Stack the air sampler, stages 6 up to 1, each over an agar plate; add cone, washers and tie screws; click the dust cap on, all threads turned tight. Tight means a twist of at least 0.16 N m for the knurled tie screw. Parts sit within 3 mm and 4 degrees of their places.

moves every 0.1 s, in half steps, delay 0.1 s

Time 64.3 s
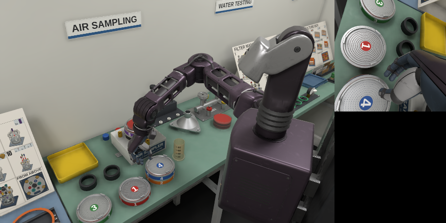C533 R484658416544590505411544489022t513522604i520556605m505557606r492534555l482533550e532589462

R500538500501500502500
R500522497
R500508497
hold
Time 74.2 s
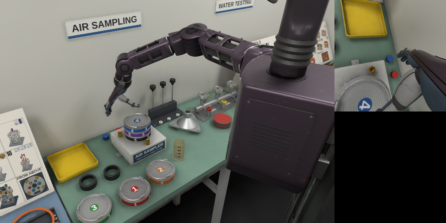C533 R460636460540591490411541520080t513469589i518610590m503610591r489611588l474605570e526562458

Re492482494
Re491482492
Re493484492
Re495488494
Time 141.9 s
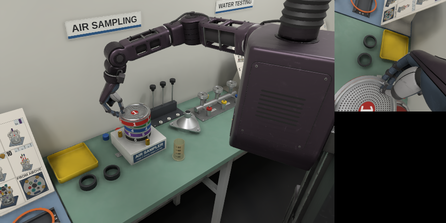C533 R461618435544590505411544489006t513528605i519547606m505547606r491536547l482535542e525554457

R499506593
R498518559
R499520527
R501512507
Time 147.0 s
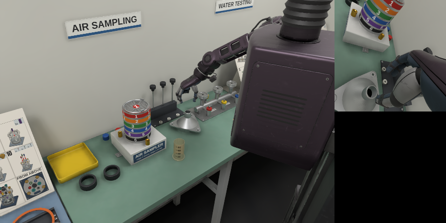C533 R527643494502600499400502495046t512510605i520569605m505569605r491534555l482533550e593558468

R503544500
R500520497
R499504496500500500500
hold
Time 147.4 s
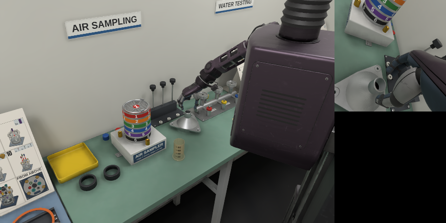C533 R528651495500600500400500495046t512510605i520569605m505569605r491534555l482533550e591563468

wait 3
R497498497
hold
R497498497
hold
hold
R495518497500498500500e481510503
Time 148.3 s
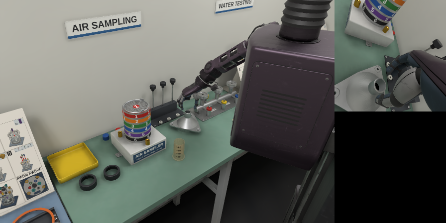C533 R528651494500600500400500495046t512510605i520569605m505569605r491534555l482533550e591563468

R492536497e474524501
R493544498500498500500e480536496
R499540498
R500524497
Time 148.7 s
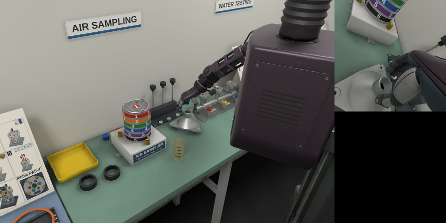C533 R526657494500600500400500494046t512510605i520569605m505569605r491534555l482533550e587567468

R500508497
hold
Rt500506500i500495500m500495500
hold
Rt500506500i500495500m500495500
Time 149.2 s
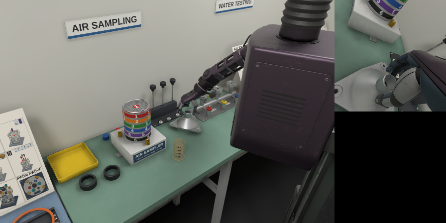C533 R527659494500600500400500494044t512511605i520568605m505568605r491534555l482533550e587570467

Rt500505500i500495500m500495500
Rt500504500i500495500m500496500
Rt500505500i500495500m500496500
Rt500505500i500495500m500496500
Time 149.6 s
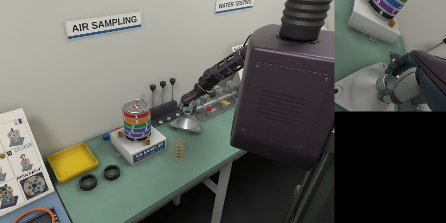C533 R527659494500600500400500494031t513518605i520561605m505561605r491534555l482533550e587570467

Rt500500499i500495500m500496500
Rm500496500
Rt500507498i499497499m500499499
Rt501517497i499496499m500497499r500500498l500500498
Rt502524493i498492497m500494497l501500498
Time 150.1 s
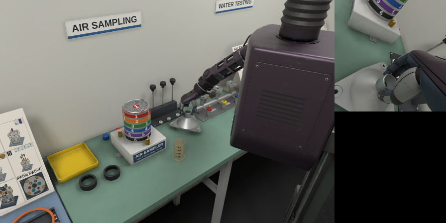C533 R527659494500600500400500494025t513518604i520556606m505557605r491534555l482533550e587570467

Rt502522493i498490497m500491497r500500497
Ri498488496m500490496l501501498
Rt502520494i499488497r500500498
Rr500500498l500500498
Rr500500498l500500498
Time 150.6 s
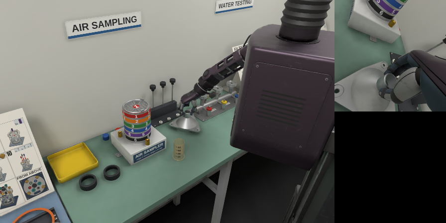C533 R527659494500600500400500494022t513522604i520557605m505558605r492534552l483534547e587570467

hold
R500490497i498489497r500500498l500500498
R500476497
R499448498
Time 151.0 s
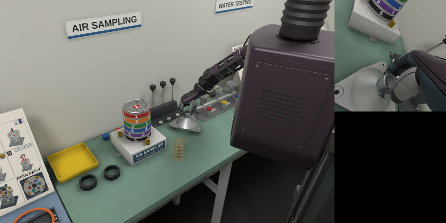C533 R527659494500600500400500494022t513522604i520557605m505558605r492534549l482533544e587570468

R499418498r500501499l500501499
R499392498
R500378497
R499378496
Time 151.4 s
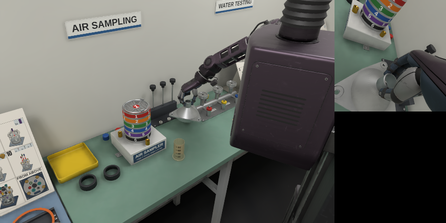C533 R527642494500600500400500494022t513522604i520557605m505558605r492534548l482534543e592561468

R496380495500502500500r500501499l500501499
R489392491
R480406486
R465422475
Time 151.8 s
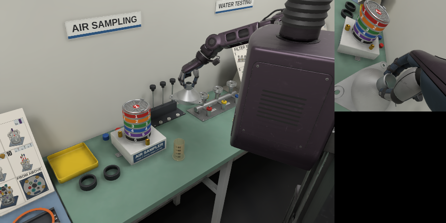C533 R526620493500600500400500495022t513522604i520557605m505558605r492535547l481535543e601552466

R450436464
R435448453
R421460444498502501500
R408466436
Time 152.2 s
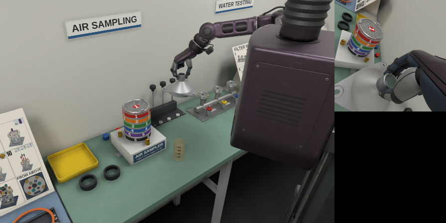C533 R516608487500600500400500495022t513522604i520557605m505558605r492535547l481535542e600551466

R403468430
R402468429
R402468429
R402470429
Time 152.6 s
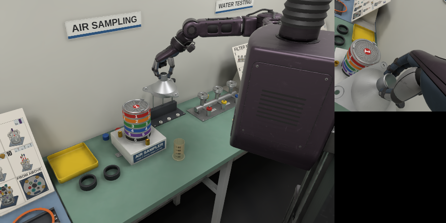C533 R497603474500600500400500495022t513522604i520557605m505558605r492535547l481535542e588554470

R403472430
R410480435
R422496443
R445514458500502500500
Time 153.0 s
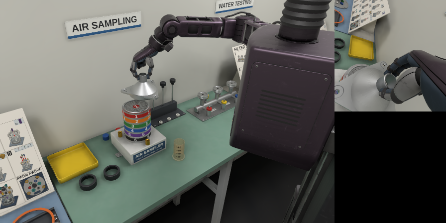C533 R478598461500600500400500495022t513522604i520557605m505558605r492535547l481535542e570557472

R471530475
R490530488
R499518496
R500502497501500502500
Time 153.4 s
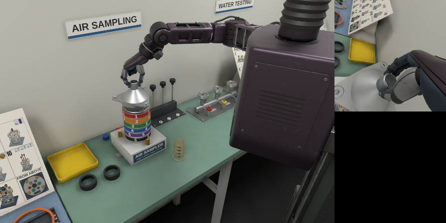C533 R472604457500600500400500496022t513522604i520557605m505558605r492535547l481535542e561561471

hold
hold
hold
hold
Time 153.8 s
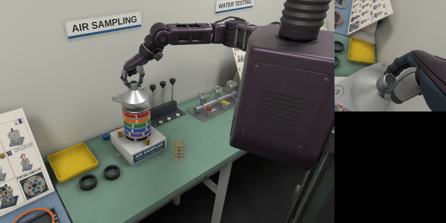C533 R472604457500600500400500496022t513522604i520557605m505558605r492535547l481535542e561561471

R503498497
hold
R503498497
hold
hold
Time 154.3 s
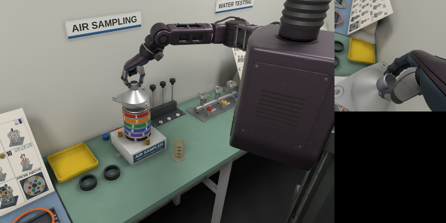C533 R473604457500600500400500496022t513522604i520557605m505558605r492535547l481535542e562561471

hold
R502512496499504498500
R503526495497506497500
R505532496499506498500
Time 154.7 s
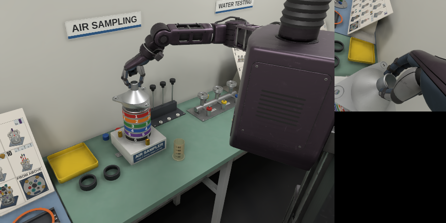C533 R473605457500600500400500497022t513522604i520557605m505558605r492535547l481535542e562561471

R503524497
R503514497
hold
hold
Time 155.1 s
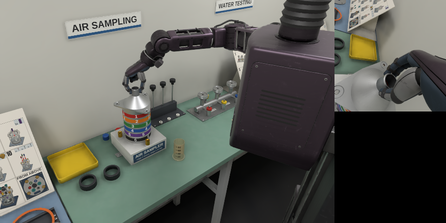C533 R473610457501600499400501500022t513522604i520557605m505558605r492535547l481535542e562563470

R500502497t502510498i499494499m500495499
Rt500501500i500499500m500499500
Rt500498500i500502500m500502500
R500498497t500496500i500504500m500504500
R500488497t500490500i500511500m500511500r500500501l500500501e501490502
R500474497t500489499i500511499m500511500r500498503l501498504e500482503
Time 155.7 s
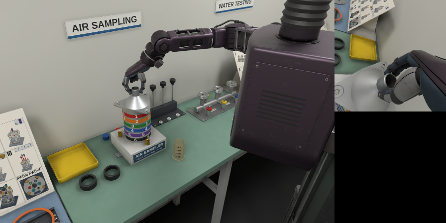C533 R473610457501600499400501500027t512519605i520559606m505560605r492535547l481535542e562563470

R500466497t500493499i500507499m500506500r500499505l500499503
R500468497t500497500m500501500r500499503l501498505
R500476497r500500502
Rr500500502l500499503
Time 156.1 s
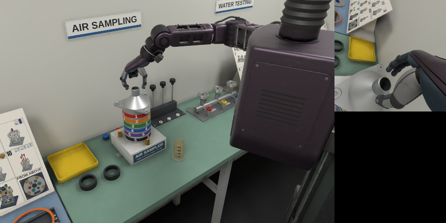C533 R473605457501600499400501500046t512510604i520569605m505569605r492534551l482534546e562560471

hold
Rt500501500r500500502l500500501
Rr500500502
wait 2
R499500496
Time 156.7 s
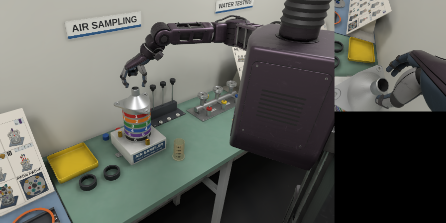C533 R473603457501600499400501500046t512510605i520569605m505569605r492534555l482533550e562560471

hold
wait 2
Rt500499500i499501501m500499500
Rt500495501i498506502m499491498
Rt500488501i495513501m499476484
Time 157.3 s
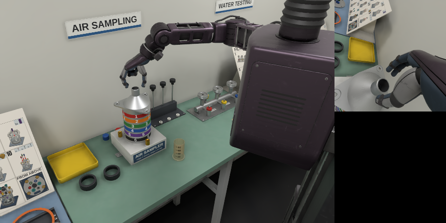C533 R473604457501600499400501500046t512510605i520569605m505569605r492534555l482533550e562560471

Rt500483499i495517498m499471468
Rt501485498i495513497m500479463
hold
Rt500496499i498503499
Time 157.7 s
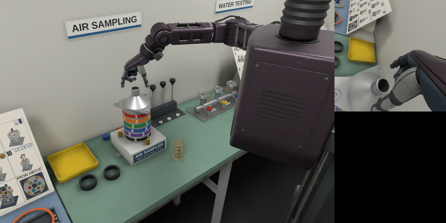C533 R473604457501600499400501500056t513494604i515586605m504538575r492534555l482533550e562560471

Rm501500496
hold
R500498497
Re501504502
Re501512502
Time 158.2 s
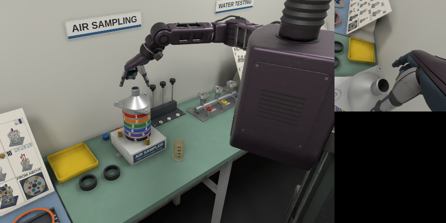C533 R473604457501600499400501500060t513490603i513589604m505537563r492534555l482533550e562560471

R500498497e501520502
Re501522502
R500498497e498522501
Re498520501
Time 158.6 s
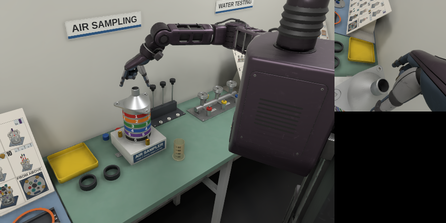C533 R473604457501600499400501500060t513490603i513589604m506537563r492534555l482533550e561563471

R500500497
hold
hold
R500500497
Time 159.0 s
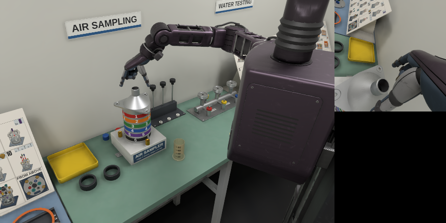C533 R473604457501600499400501500060t513490603i513589604m506537563r492534555l482533550e561566471

hold
hold
R500476497t500507501i500491500
R502454499503498500500t500511498i500484492
R505438503507498502500t500512494i500484489
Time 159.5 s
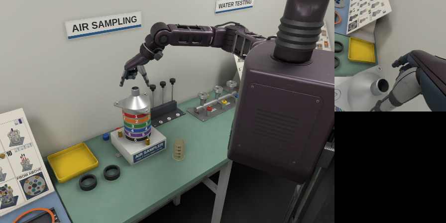C533 R473602457501600499400501500057t513491604i513587604m506537563r492534555l482533550e561565471

R509442511507498502500t500512488i500489488
R518468524506498500500t500510489i501490494
R527504537506498500500t501511492i501490498
R536544551508498501500t501511496i501495499
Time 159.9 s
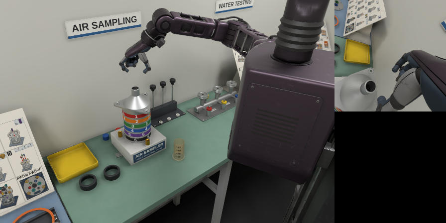C533 R475592459500600503400500498031t513508594i513567592m506537563r492534555l482533550e562562472

R541574560510496502500i501495500
R546594566513496502500t500503500i500497500
R547600567513496502500
R550604570514496504500t500501500
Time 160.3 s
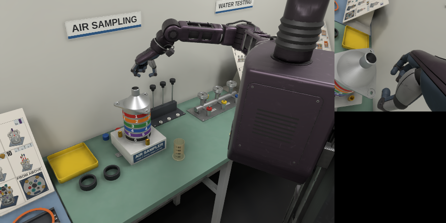C533 R482605471499600509400499496017t514518590i514560592m506537563r492534555l482533550e572565472

R548604572514496504500t500502500
R550604570513496502500t500501499i500497499m500500499
R550604570513496502500t500501500i500500499m499500500
R550606573514496504500i500501500
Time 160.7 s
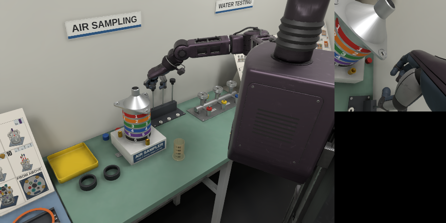C533 R492625486496598517400497493015t514519590i514558591m506537562r492534555l482533550e581569471

R548606572514496504500
R545602564514496504500
R541602557514496501500
R528600542513496502500
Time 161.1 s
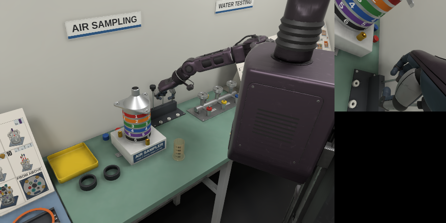C533 R501646500493597525401496490015t514520591i514559591m505537562r492534555l482533550e582576469

R518598527513496502500
R510582512e476562481
R505560503506498500500e481546484
R500530500
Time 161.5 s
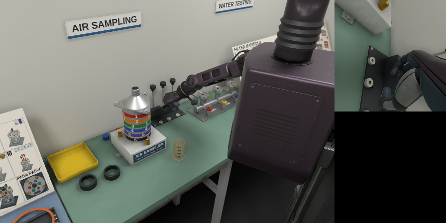C533 R506665507491595531401495487015t514520591i514559591m505537562r492534555l482533550e578588466

hold
R499498496
hold
hold
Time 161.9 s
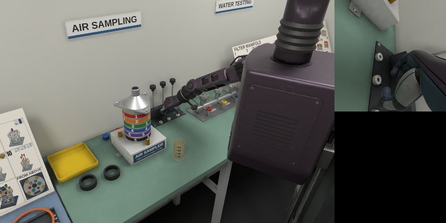C533 R506669507491594533401495487015t514520591i514559591m505537562r492534555l482533550e576591465

R496514495503500500500
R493530492
R493536492
R496530495
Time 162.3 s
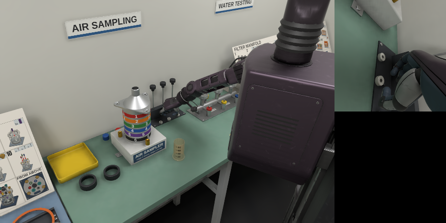C533 R505672507491594534401495487015t514520591i514559591m505537562r492534555l482533550e575593464

R500516497
hold
hold
R499500498t501504500i500495500m501500500
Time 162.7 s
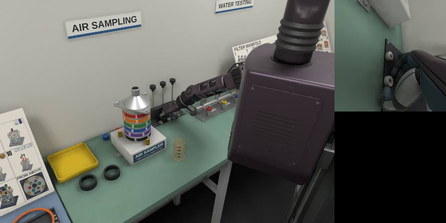C533 R505676506491594534401495487015t514520590i514559591m505537562r492534555l482533550e573597462

hold
Ri501495500
Ri501495500
Rt500502500i500495500
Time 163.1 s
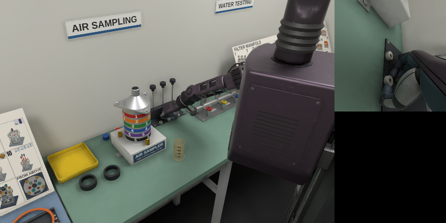C533 R505676506491594534401495487009t514524590i515554591m506537562r492534555l482533550e573597462

Rt500502501
Rt500499500i500499500
Rt500501500i500498499m500500499
Rt501503499i501496498m500500497r500500497l501500498
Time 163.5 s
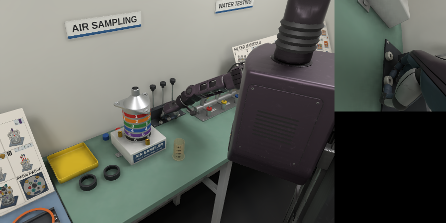C533 R505676506491594534401495487007t514524590i515552592m506537562r492534555l482533550e573597462

hold
Rt501505499i501495498m500500497
Rm500500497r500500498l501500498
Rr500500498
Rm500500497r500500498l500500498
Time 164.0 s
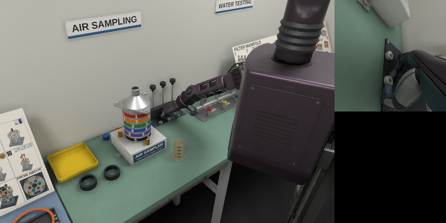C533 R505676506491594534401495487005t514525590i515551591m506537558r492534552l483533547e573597462

R500492497
R500478497m500500498r500500498l500500498
R499452498t501503499m500500498l500501498
R499422498t500502499i500497499r499501499l500501499
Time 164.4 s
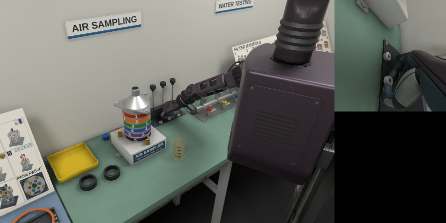C533 R505674507491594534401495487005t515525590i515551591m506537555r492534549l482533545e574596462

R499402493m500500501l500501500
R501398486r500501501l500501501e535412528
R502404475e535418520
R504414462t500503499
